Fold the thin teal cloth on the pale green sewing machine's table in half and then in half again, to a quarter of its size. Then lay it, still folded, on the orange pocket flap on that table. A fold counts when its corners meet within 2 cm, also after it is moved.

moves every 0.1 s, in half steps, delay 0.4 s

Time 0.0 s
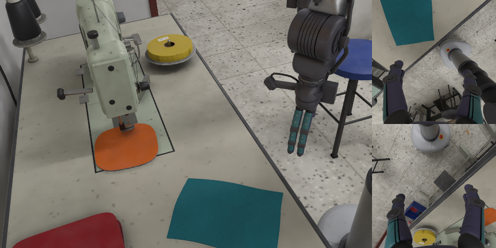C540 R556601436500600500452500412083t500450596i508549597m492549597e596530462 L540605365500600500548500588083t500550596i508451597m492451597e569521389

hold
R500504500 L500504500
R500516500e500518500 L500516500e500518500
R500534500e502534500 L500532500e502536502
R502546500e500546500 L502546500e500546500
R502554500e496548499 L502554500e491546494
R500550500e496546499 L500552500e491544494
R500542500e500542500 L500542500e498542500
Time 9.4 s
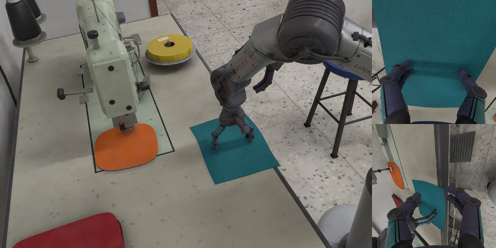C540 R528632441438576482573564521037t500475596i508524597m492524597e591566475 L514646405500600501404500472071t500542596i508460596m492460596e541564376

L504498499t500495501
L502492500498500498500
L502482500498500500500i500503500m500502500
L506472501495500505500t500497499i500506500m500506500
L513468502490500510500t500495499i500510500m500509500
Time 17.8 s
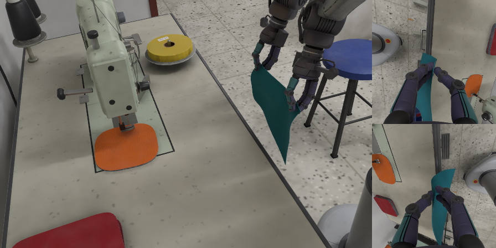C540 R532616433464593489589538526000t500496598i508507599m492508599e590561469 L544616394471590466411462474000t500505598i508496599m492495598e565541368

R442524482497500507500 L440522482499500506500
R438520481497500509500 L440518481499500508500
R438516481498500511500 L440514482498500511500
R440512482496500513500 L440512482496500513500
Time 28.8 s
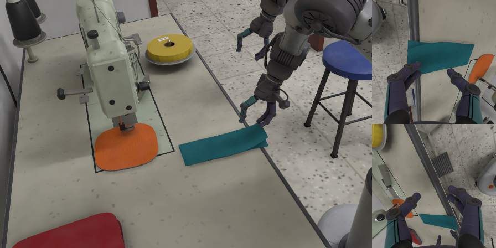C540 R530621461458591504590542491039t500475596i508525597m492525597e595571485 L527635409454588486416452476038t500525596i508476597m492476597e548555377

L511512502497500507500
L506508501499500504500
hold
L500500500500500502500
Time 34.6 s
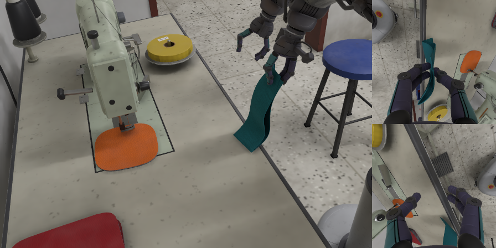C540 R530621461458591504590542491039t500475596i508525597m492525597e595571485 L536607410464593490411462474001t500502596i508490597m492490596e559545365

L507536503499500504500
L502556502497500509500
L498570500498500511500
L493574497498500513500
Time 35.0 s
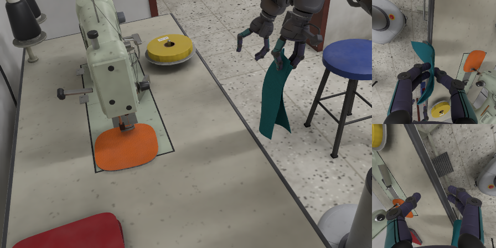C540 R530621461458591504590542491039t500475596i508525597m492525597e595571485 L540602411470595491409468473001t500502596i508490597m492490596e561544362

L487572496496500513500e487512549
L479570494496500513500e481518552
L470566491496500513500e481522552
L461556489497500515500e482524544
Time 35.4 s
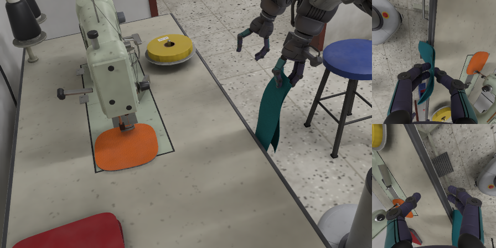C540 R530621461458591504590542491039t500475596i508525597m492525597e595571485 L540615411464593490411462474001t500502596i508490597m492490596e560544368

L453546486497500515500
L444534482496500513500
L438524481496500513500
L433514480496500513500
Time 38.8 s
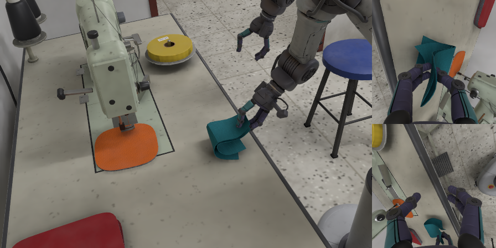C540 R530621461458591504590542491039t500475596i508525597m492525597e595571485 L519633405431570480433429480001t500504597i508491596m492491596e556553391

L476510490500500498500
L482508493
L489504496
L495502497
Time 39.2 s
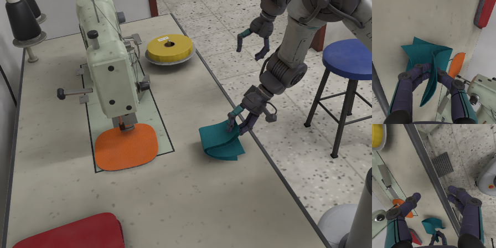C540 R530621461458591504590542491039t500475596i508525597m492525597e595571485 L512634402432571480432430480001t500504597i508491596m492491596e552555388

hold
hold
hold
L502502500500502500500
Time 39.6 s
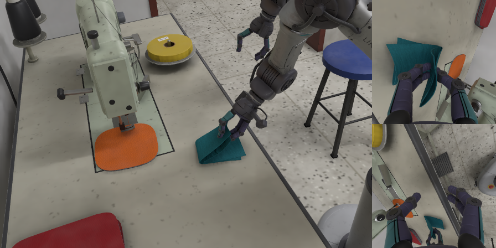C540 R530621461458591504590542491039t500475596i508525597m492525597e595571485 L508636401433572480431430480001t500504597i508491596m492491596e550556387

L506508499500504502500
L509514494499506506500
L513518492498508511500
L515520491498508513500
L519520494498508511500
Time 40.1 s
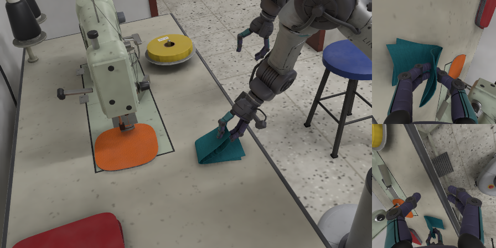C540 R530621461458591504590542491039t500475596i508525597m492525597e595571485 L508637401433572480431430481001t500504597i508491596m492491596e550557387

L524514498499506508500
L527510501
L529506503500502502500
L529502503
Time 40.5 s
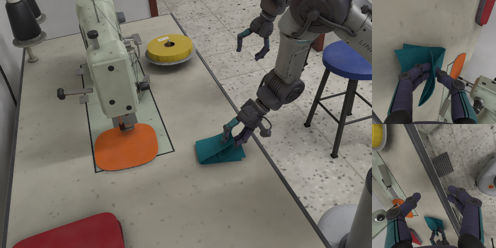C540 R530621461458591504590542491039t500475596i508525597m492525597e595571485 L511640399428567483435426485001t500504597i508491596m492491596e548559388

L529500505
L531500504
L531500504
L529500505
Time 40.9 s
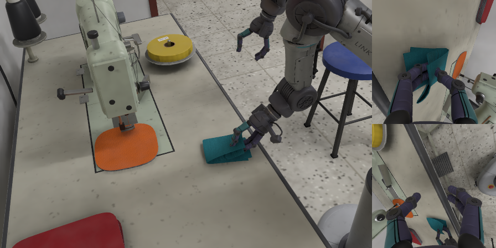C540 R530621461458591504590542491039t500475596i508525597m492525597e595571485 L516643399424564485437423487002t500504597i508490597m492491596e548561391

L527500505
L523500506
L517500503
L511500502
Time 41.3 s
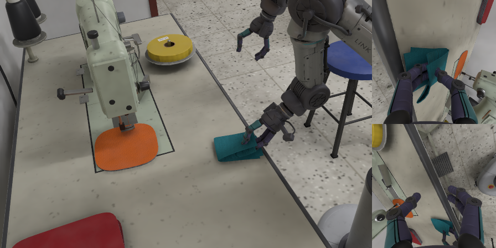C540 R530621461458591504590542491039t500475596i508525597m492525597e595571485 L523643400424564485438423487002t500504597i508490597m492491596e551561395

hold
L502500500
hold
hold
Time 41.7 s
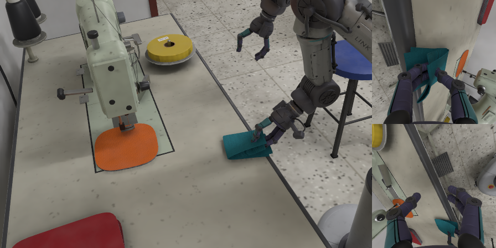C540 R530621461458591504590542491039t500475596i508525597m492525597e595571485 L527642401424564485438423487002t500504597i508490597m492491596e552561397

hold
L501502496498502502500
L501502494
L501500492500504500500
L501500492t500493496i500506498m500503499
L499500494500502500500t500504498i500500499m500498500
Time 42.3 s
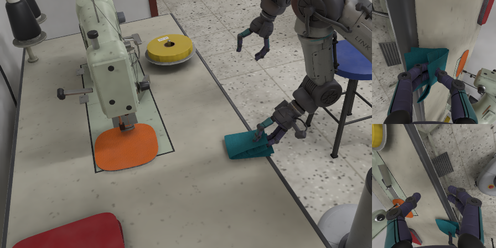C540 R530621461458591504590542491039t500475596i508525597m492525597e595571485 L528642401424564485438423487002t500504597i508490597m492491596e552561397

L499498496t500511499i500495500m500494501
L500496498500502498500t500512500i500494500m500493501
L502496500499500496500
L504496499501500492500i500498500
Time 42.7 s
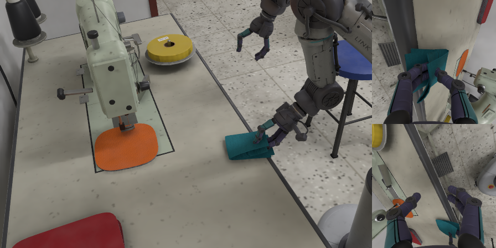C540 R530621461458591504590542491039t500475596i508525597m492525597e595571485 L528643400424563487438422489002t500504597i508490597m492491596e551561397

L510496500504500487500t500501500m500499500
L517498503503500483500
L523498504503498481500
L527498505503494481500t500502500i500498500m500498500e500486480
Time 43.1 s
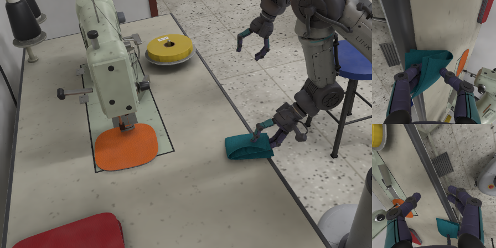C540 R530621461458591504590542491039t500475596i508525597m492525597e595571485 L528642399424564487437423490018t500515596i508485597m492486596e552561396

L527496505503494485500t500505500i500495500m500495500e502490487
L521496504501492492500t500509500i500491500m500491500
L513494504500492500500t500509500i500491500m500491500
L509492503499492504500i500493500
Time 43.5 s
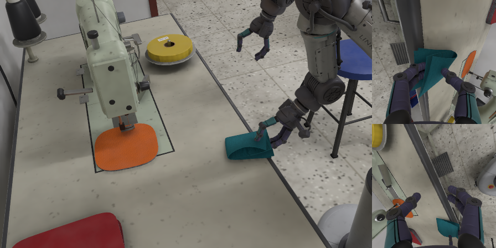C540 R530621461458591504590542491039t500475596i508525597m492525597e595571485 L531642400432572488429431488020t500516596i508485597m492485597e552557392

L504492501499492506500m500496500
L501494504499492506500
L500496502499494504500
L500496502
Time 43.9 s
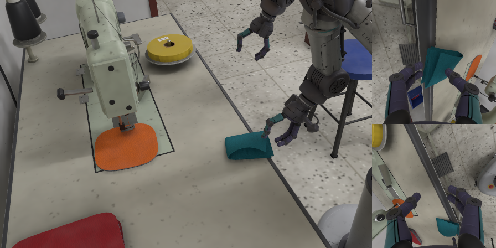C540 R530621461458591504590542491039t500475596i508525597m492525597e595571485 L536641401438577485425436483035t500523596i508478597m492478597e553556391

L500498500
hold
hold
hold
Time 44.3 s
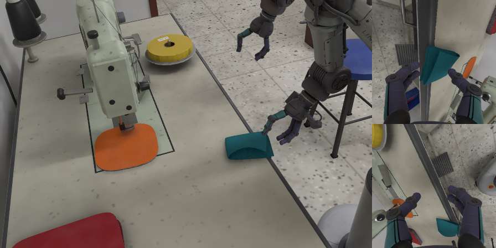C540 R530621461458591504590542491039t500475596i508525597m492525597e595571485 L536640401436574481429433480041t500527596i508474597m492474597e555556394

L500504498500498502500t500503500i500497500m500497500
L498510498
L493516495499500504500
L489520494499500506500m500499500
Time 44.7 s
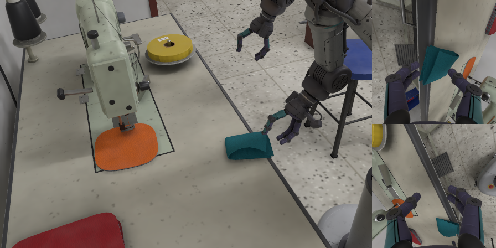C540 R530621461458591504590542491039t500475596i508525597m492525597e595571485 L536640401436574481429433480041t500527596i508474597m492474597e555555394

L484520493499500506500
L480520491
L482520493
L489518496
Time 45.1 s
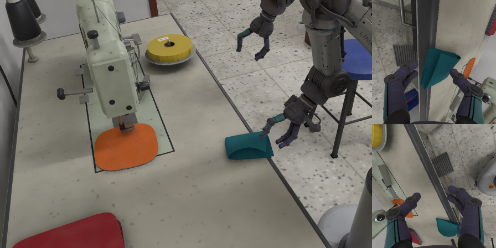C540 R530621461458591504590542491039t500475596i508525597m492525597e595571485 L535642401434572480431431479047t500529596i508471597m492471597e554557395

L498516498
L504516501
L509512503
L511508502t500498500i500502500m500502500
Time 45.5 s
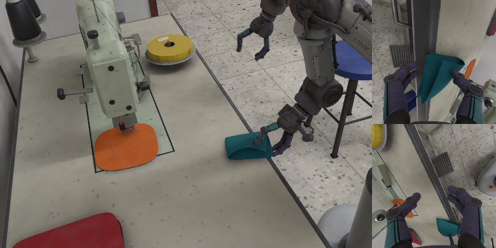C540 R530621461458591504590542491039t500475596i508525597m492525597e595571485 L532647399432571480432430480047t500529596i508471597m492471597e551562397

L511502502t500494500i500505500m500505500
L511498502t500494500
Li500505500m500505500
L502496502i500505500m500505500
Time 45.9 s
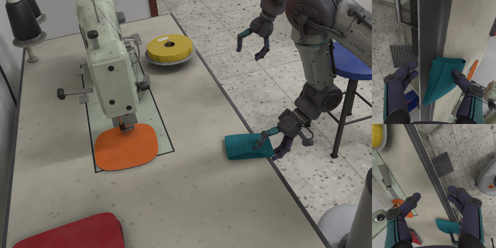C540 R530621461458591504590542491039t500475596i508525597m492525597e595571485 L532650400432571480432429480049t500531596i508471597m492471597e550565399

L500494500t500495500i500505500m500505500
L498494498t500495500i500505500m500505500
L496494499t500495500i500505500m500505500
L494494499t500495500i500505500m500505500
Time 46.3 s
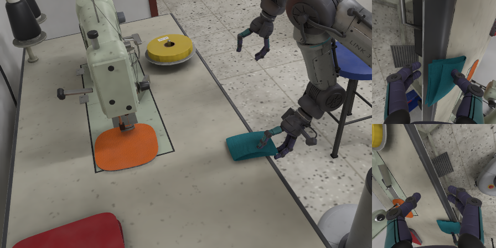C540 R530621461458591504590542491039t500475596i508525597m492525597e595571485 L534649400432571480432429480041t500529596i508477597m492477597e551565400

L493492497t500495500i500505500m500505500
L495492497t500495500i500505500m500505500
L496494499t500495500i500505500m500505500
L496494499t500495500i500505500m500505500
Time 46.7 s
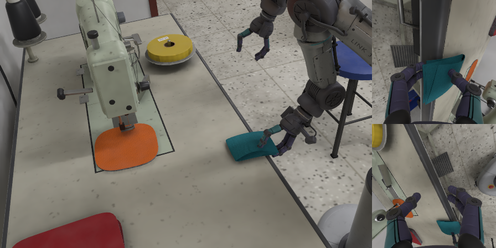C540 R530621461458591504590542491039t500475596i508525597m492525597e595571485 L533648400432571480432430480032t500525596i508482597m492482597e551564399

L496490499t500494500i500505500m500505500
L498488498t500494500i500505500m500505500
L496488499t500494500i500501500m500501500
L496490499t500494500
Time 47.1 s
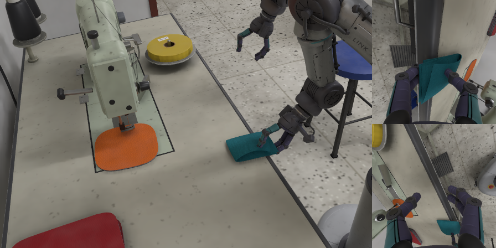C540 R530621461458591504590542491039t500475596i508525597m492525597e595571485 L532647399432571480432430480021t500520596i508487597m492488597e551563398

L496492499t500494500
L498494498t500494499
Lt500494499i500500499
L500498500t500494499
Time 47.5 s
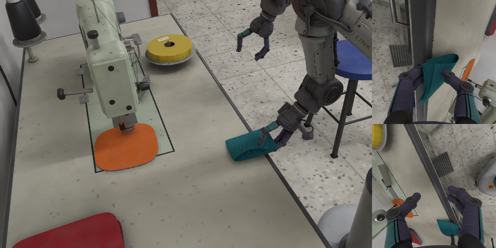C540 R530621461458591504590542491039t500475596i508525597m492525597e595571485 L531644399432571480432430480012t500513597i508489597m492490597e552560396

L500498500t500495500
Lt500495500
Lt500494500i500501500
Lt500493499
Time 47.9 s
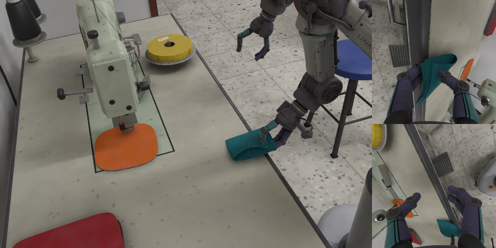C540 R530621461458591504590542491039t500475596i508525597m492525597e595571485 L531644399432571480432430480008t500508596i508488597m492489597e552559395

Lt500492498
Lt500493496i500507498m500507498
L500498500t500489494i500511497m500511497
L498492500t500487492i500514495m500513495
L498484498e501488486
L493470497i500511496e508476476
L487458498500500502500e517466470
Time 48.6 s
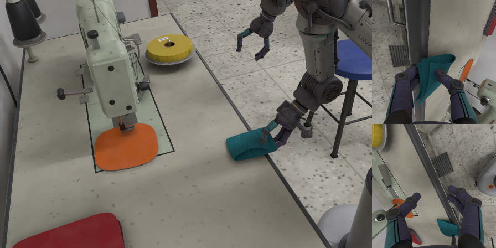C540 R530621461458591504590542491039t500475596i508525597m492525597e595571485 L531643399432571480432429480007t500504597i508484598m492487598e552559395

L473450499498502502500e521462462
L457446498498504502500
L438448497498506502500
L426454497499506504500
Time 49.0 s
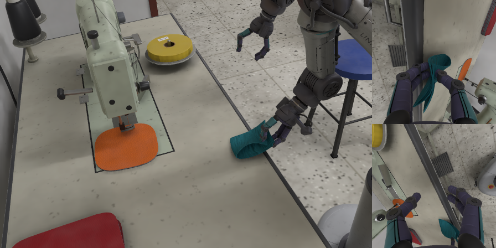C540 R530621461458591504590542491039t500475596i508525597m492525597e595571485 L530640399432571480432430480003t500503597i508488597m492490597e553556392

L414464499499506504500
L406476499499508504500
L402488498501508504500
L400494496501506504500e461530487
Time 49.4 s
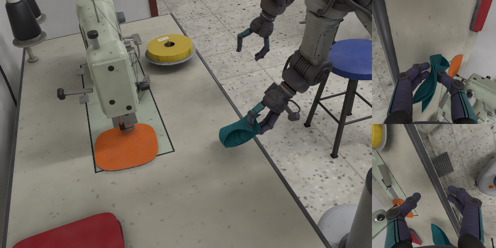C540 R530621460458591504590542491039t500475596i508525597m492525597e595571485 L521629398431570482433428482003t500503597i508488597m492489597e557549384

L396498497499506504500e458536491
L396500497499508504500e459542497
L396502497499508504500e459548499
L398500496499506504500
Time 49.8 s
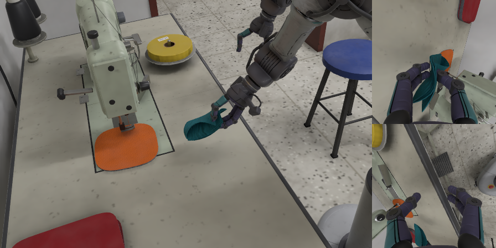C540 R530621461458591504590542491039t500475596i508525597m492525597e595571485 L502624398428568485434426486003t500503597i508488597m492490597e554550379

L408500496499506504500
L420498498499506504500
L443498498
L463498499500502502500
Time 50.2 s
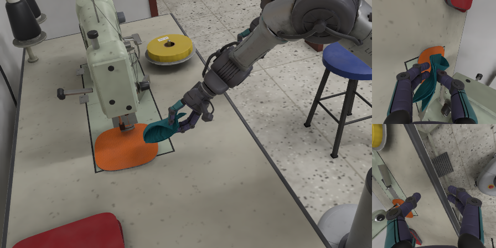C540 R530621461458591504590542491039t500475596i508525597m492525597e595571485 L480624398426566488435425490003t500503597i508488597m492490597e545559378

L482498499
hold
hold
hold
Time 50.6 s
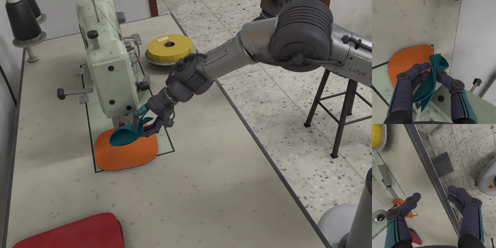C540 R530621461458591504590542491039t500475596i508525597m492525597e595571485 L463624397424564490436423492003t500503597i508488597m492490597e538570378

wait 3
L500504502
L498512502
L495524507500502500500
L494534509500502498500
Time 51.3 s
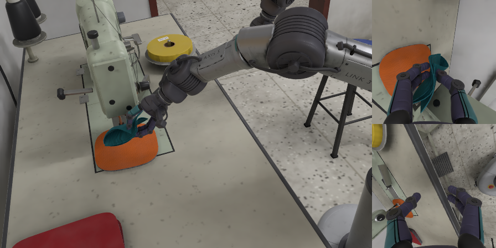C540 R530621461458591504590542491039t500475596i508525597m492525597e595571485 L460624397423564491437423493003t500503597i508488597m492490597e537572378

L494538511
L496540511
L500538512
L502534510500500502500
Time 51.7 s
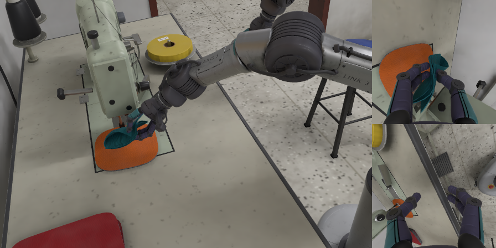C540 R530621461458591504590542491039t500475596i508525597m492525597e595571485 L460628398423564492437423493003t500503597i508488597m492490597e537574379

L505530505
L509524504500500502500
L511520502501500504500
L508516501499500504500
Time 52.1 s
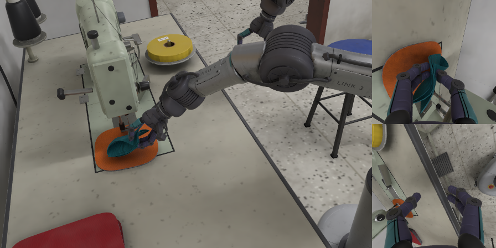C540 R530621461458591504590542491039t500475596i508525597m492525597e595571485 L459636401424564492436423493003t500503597i508488597m492490597e535581382

L506510501
L504506501
hold
L502502500
